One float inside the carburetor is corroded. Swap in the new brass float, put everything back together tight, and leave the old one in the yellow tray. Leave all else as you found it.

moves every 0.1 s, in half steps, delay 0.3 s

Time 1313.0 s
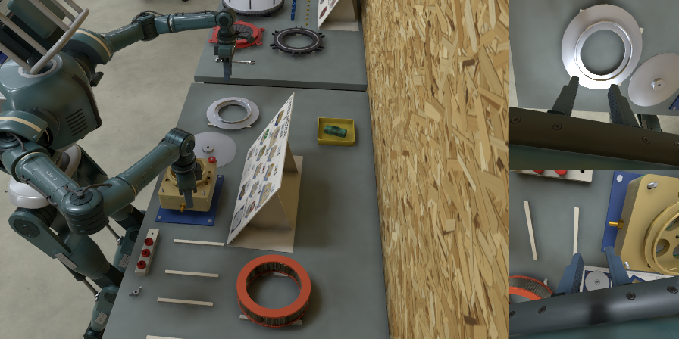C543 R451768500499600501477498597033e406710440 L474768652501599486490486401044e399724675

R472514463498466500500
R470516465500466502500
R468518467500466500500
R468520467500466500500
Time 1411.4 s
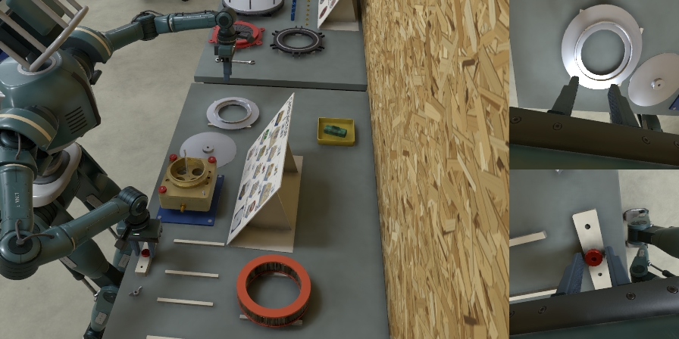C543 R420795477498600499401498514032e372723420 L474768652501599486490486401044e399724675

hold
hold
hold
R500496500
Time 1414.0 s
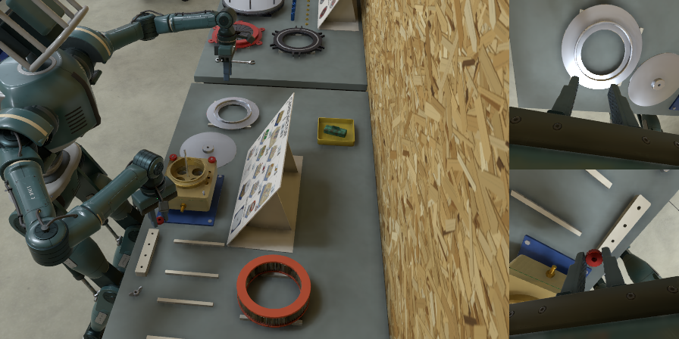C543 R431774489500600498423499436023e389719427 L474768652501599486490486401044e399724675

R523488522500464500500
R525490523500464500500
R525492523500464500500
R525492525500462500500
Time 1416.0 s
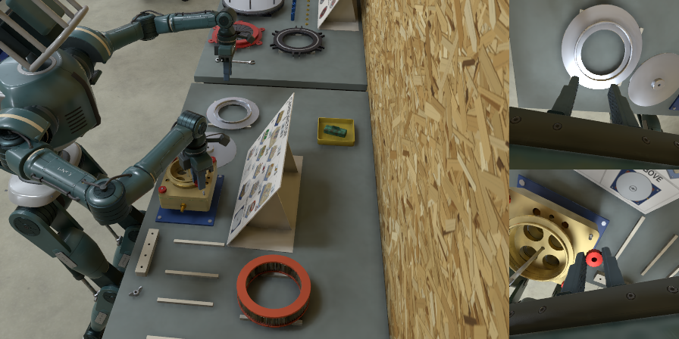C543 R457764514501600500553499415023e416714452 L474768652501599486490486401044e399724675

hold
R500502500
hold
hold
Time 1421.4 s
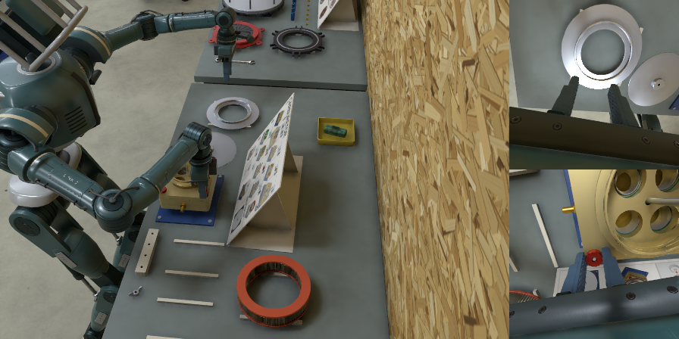C543 R460775516498600501515499599023e416727456 L474767652501599486490486401044e399724675

R504500502500604498500
R504500502500600500500
R504500502500592500500
R504500502500580500500
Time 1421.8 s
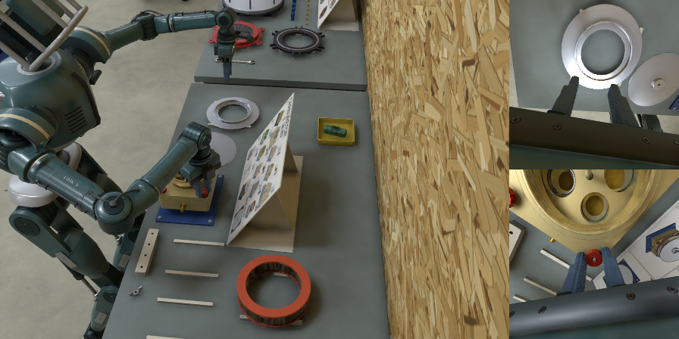C543 R460775516500600502580499560023e415730456 L474768652501599486490486401044e399724675

R502500502500558500500
R502500502500534500514e504498500
R502500502500516500508
hold
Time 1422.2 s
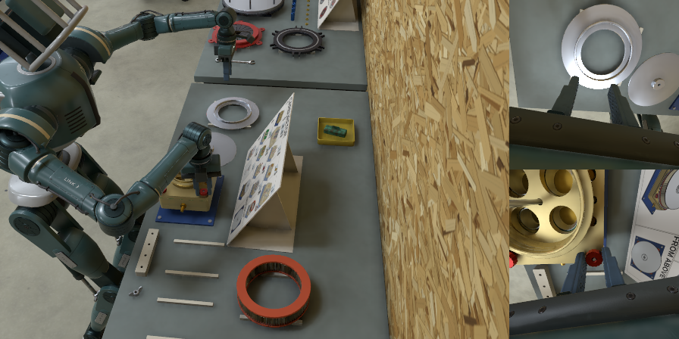C543 R460775515501600501600499500023e415732457 L474768652501599486490486401044e399724675

hold
hold
hold
hold
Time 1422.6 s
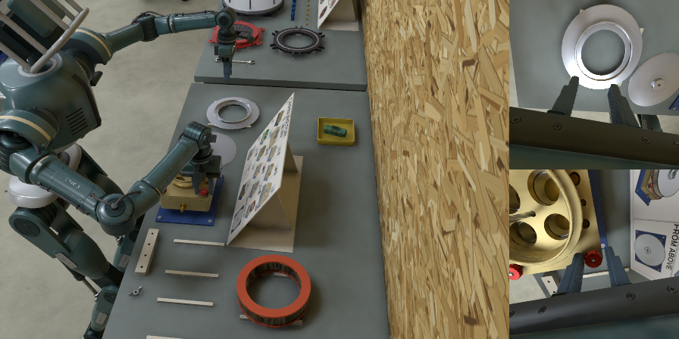C543 R460775516501600501599499489031e415732457 L474768653501599486490486401044e399725675

hold
R500502500500490500500
R500502500500476500500
R500500498500452500500
R500498498500430500500
R500500500500414500500
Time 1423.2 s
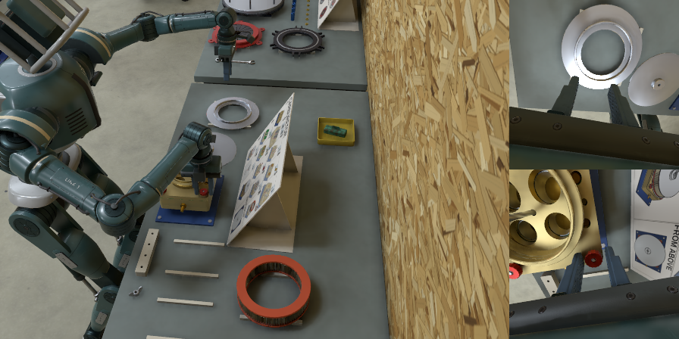C543 R460776516501600501600499492031e415732457 L474768652501599486490486401044e399725675

R500500502500404498500
R500500500500400500500
R500500500500398500500
R502500500500396500500
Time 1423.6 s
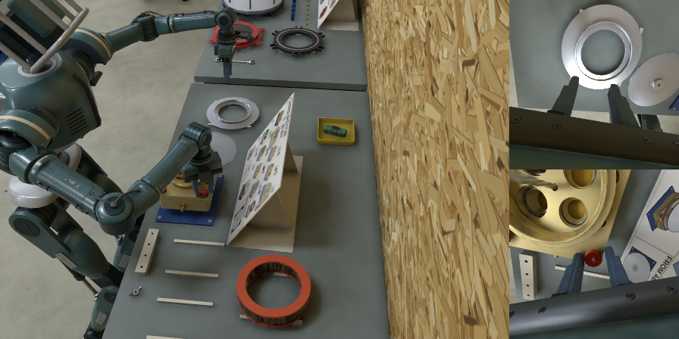C543 R460776516500600502592499540031e416730457 L474768652501599486490486401044e399725675

R500500500500398500500
R500500500500398500500
R500500500500398500500
R500498500500398500500
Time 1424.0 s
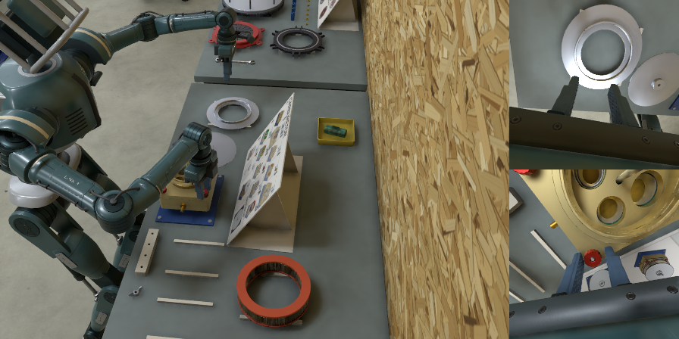C543 R461776516499600502536499593031e416728456 L474768652501599486490486401044e399725675

R500500500500398500500
R500500500500398500500
R500500500502398500500
R500500500502398500500
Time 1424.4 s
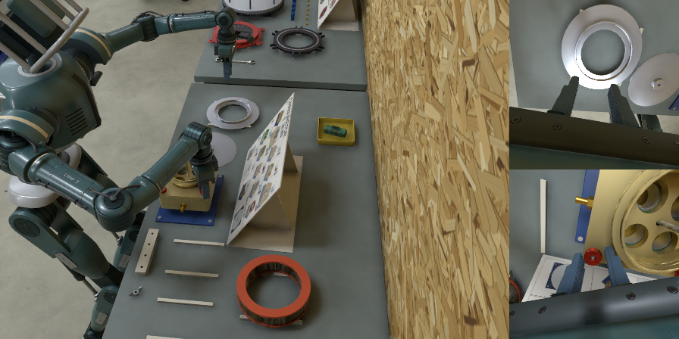C543 R461776517498600500460499592031e416725456 L474768652501599486490486401044e399725675

R500500500500398500500
R500500500500398500500
R500500500500396500500
R500500498500396500500
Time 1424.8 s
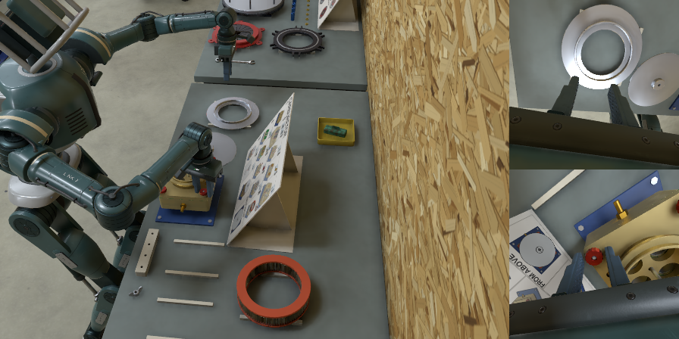C543 R460776517498600500407499537031e416724455 L474768652501599486490486401044e399725675

R500500500500398500500
R500500500500400500500
R500500500500398500500
R500500500500398500500
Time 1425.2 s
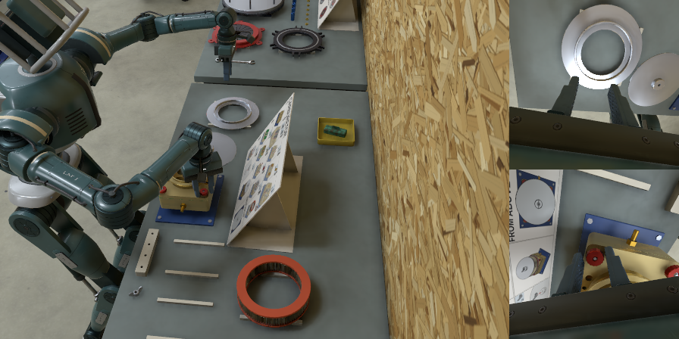C543 R459776517499600499409499460031e417722455 L474768652501599486490486401044e399725675

R500500500500398500500
R500500500500398500500
R500498500500400500500
R500498500500408500500
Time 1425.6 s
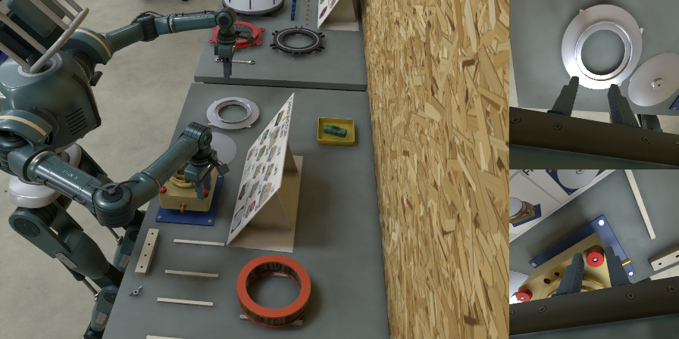C543 R459776517501600499463499407031e417721455 L474768652501599486490486401044e399725675

R500500500500420500500
R500502500500444500500
R500502500500468500500
R500500500500484500500
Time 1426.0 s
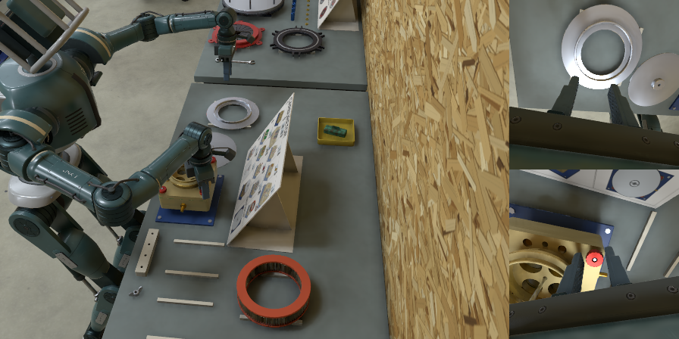C543 R459775516501600499536499407031e417720455 L474768652501599486490486401044e399725675

hold
hold
R500500500500502500468
hold
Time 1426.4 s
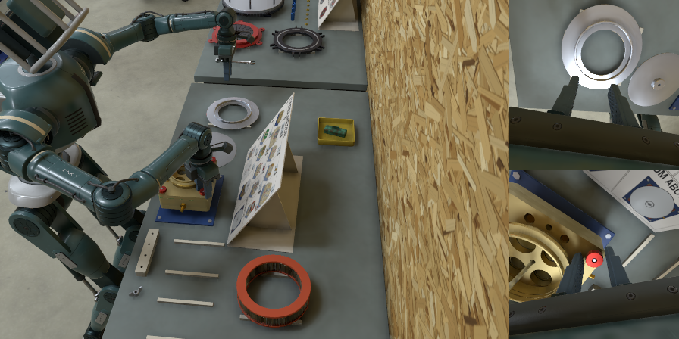C543 R459776516502600500562499422031e417719455 L474768652501599486490486401044e399725675

hold
hold
hold
R500500500500510500500
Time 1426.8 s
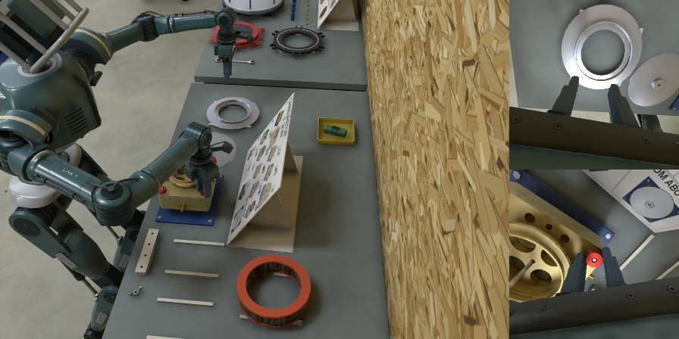C543 R459776516502600500562499422023e417719455 L474768652501599486490486401044e399725675

R500500500500526500500
R500500500500548500500
R500500500500570500500
R500500500500588500500
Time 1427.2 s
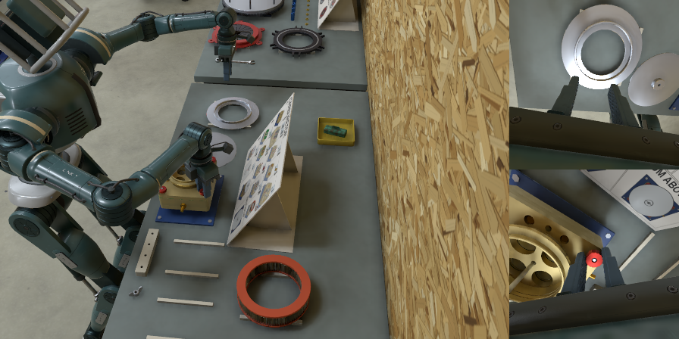C543 R459776516502600500557499418023e417719455 L474768652501599486490486401044e399725675

R500500500500598500500
R500500502500604500500
R500500502500606500500
R500500502500604500500
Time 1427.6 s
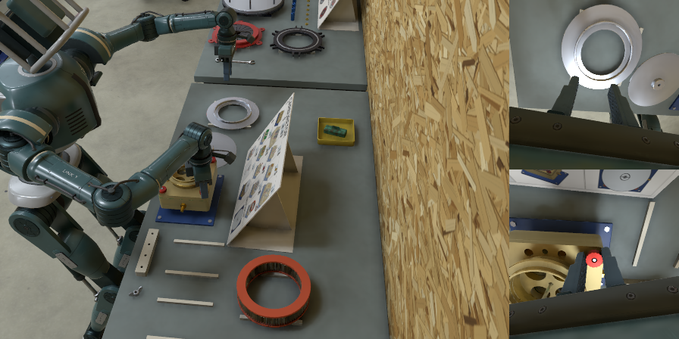C543 R459776516501600499504499400023e417720455 L474768652501599486490486401044e399725675

R500500502500604500500
R500500504500606500500
R500500504500604500500
R500500504500604500500
